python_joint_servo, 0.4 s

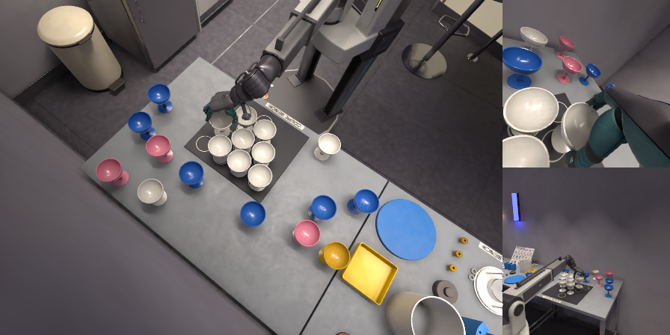R joints -28 96 187 -34 -79 68, 740 256 140, 3 1 -100, 79 -62 2, 83, tips 15 -1 122, 24 98 121, 6 95 123, -8 29 65, -17 31 57. Torso joints 630. Base. Camera 940 719 981, -22 -27 -94, -85 52 5
arm.servo_j([-0.483, 1.674, 0.187, -0.595, -1.378, 1.183])
arm.gripper.move(0.083)
arm.move_thumb(0.015, -0.001, 0.122)
arm.move_index(0.024, 0.098, 0.121)
arm.move_middle(0.006, 0.095, 0.123)
arm.move_ring(-0.008, 0.029, 0.065)
arm.move_little(-0.017, 0.031, 0.057)
torso.move(0.630)
base.move(0.000, 0.000, 0.000)

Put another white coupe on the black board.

arm.servo_j([-0.488, 1.667, 0.187, -0.591, -1.379, 1.191])
arm.gripper.move(0.068)
arm.move_thumb(0.015, 0.007, 0.122)
arm.move_index(0.024, 0.094, 0.122)
arm.move_middle(0.006, 0.092, 0.123)
arm.move_ring(-0.008, 0.028, 0.063)
arm.move_little(-0.016, 0.031, 0.058)
